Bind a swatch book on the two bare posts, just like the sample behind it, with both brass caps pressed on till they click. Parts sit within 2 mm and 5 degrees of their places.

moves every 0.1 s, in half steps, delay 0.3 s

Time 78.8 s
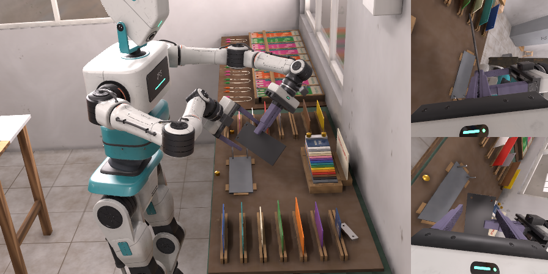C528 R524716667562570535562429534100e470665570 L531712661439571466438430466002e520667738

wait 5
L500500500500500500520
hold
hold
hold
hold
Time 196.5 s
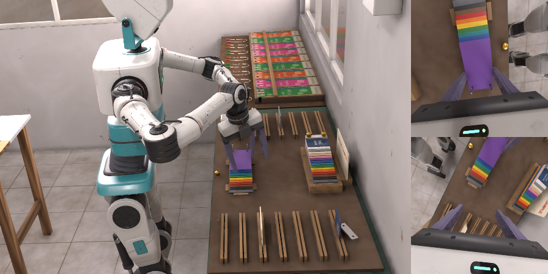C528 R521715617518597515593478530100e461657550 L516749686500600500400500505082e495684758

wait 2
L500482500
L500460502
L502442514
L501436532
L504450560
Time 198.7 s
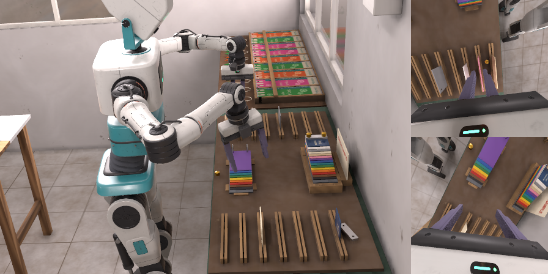C528 R521715617518597515593478530100e461657550 L520727757500600500400500505022e466669807

hold
hold
hold
hold
L498510492
L497522484
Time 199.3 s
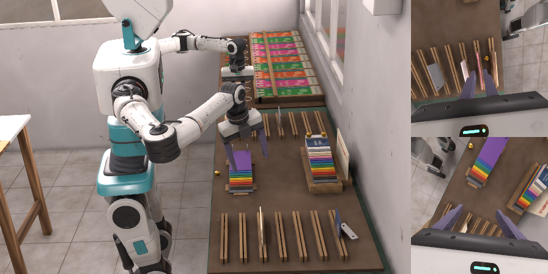C528 R521715617518597515593479530100e461657550 L520730760500600500400500505022e463670808

L496540486
L498550492
L500540496
L500524498
L500510500
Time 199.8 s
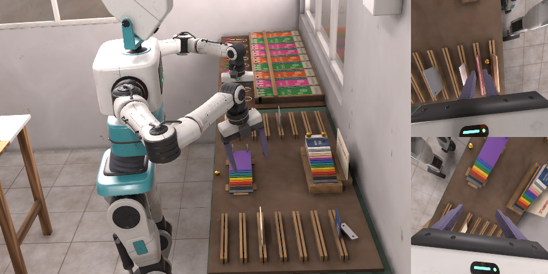C528 R521715617518597515593479530100e461657550 L520737757500600500400500505022e464672807

hold
hold
L500500500500500500478
hold
hold
hold
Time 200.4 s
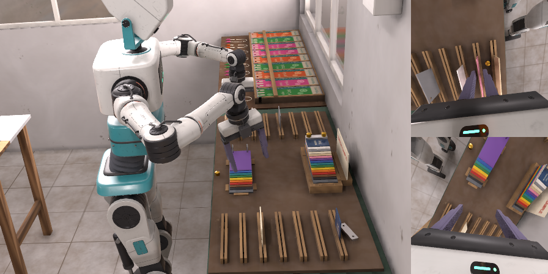C528 R521715617518597515593479530100e461657550 L520742757500600500400500505022e464674807

hold
hold
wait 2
L500484500
L500464500
L500438500
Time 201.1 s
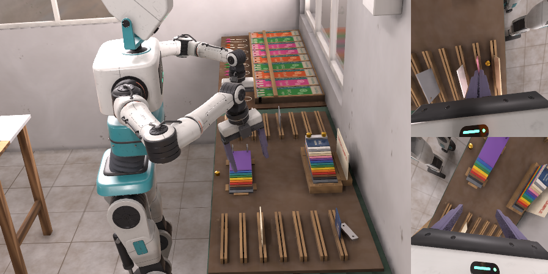C528 R521715617518597515593479530100e461657550 L520742757500600500400500505002e464674807

L500418500
R500498504 L500414496500498502500
R500498512500498498500 L502424488498494506500e522472491
R499498536502494492500 L505448470496488512500
R500496562506490488500 L508472454493482518500
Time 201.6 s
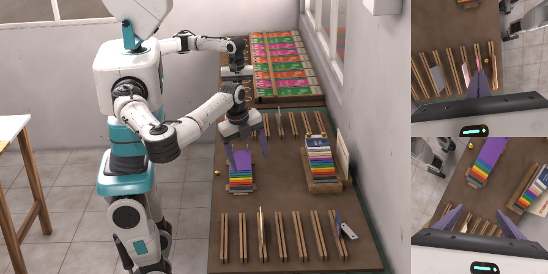C528 R521715617518597515593479530100e461657550 L520726757500600500400500505002e465670807

R499494584509484484500 L510488442491476522500e549488462
R499494602509482480500 L510494436491474522500e547484460
R504492608511482478500 L512496436491474522500e546496456
R510492610511482478500 L512498436489474522500e542496455
R512492612511482480500 L510498436489474524500e535490459
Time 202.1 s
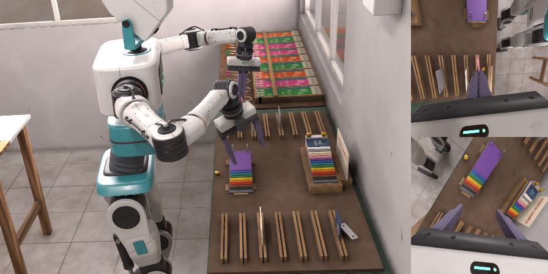C528 R521714633526594521587467538100e466658553 L522716745485599493402485489002e475665800

R512490612511482480500 L512494436491474522500e533492459
R506490612511482480500 L512494436491474522500
R500492612511482478500e558514564 L512494436489474522500
R494492610511482478500e552512564 L512494434489474522500
R486492606511482480500e546516564 L512494434491474524500
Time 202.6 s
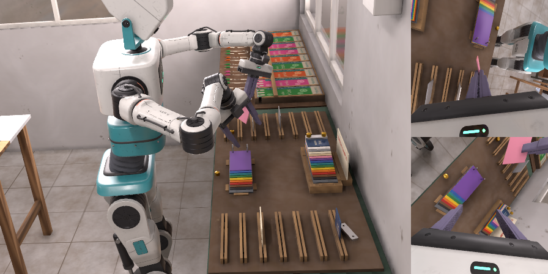C528 R523712664539585535571448548100e483660565 L525715727467592478413462468002e487663788

R483494591509484482500 L514494434491474524500
R483498573509486484500 L516494435489474522500
R492506550506492490500 L514494438489474522500
R503514528502496496500 L512494444491476520500
R508514514 L509496458496484514500
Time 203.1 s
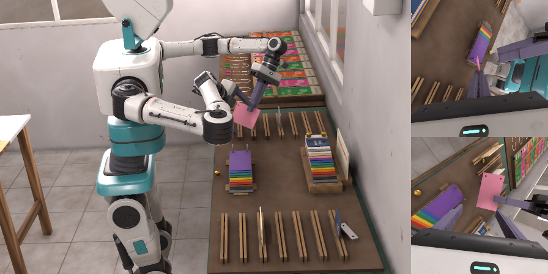C528 R520710693547573549551432552100e497664584 L529713709455580460435440453002e494666775

R504510508 L505496474498490508500
L502498490
L500500498
L500500500498500500500
hold
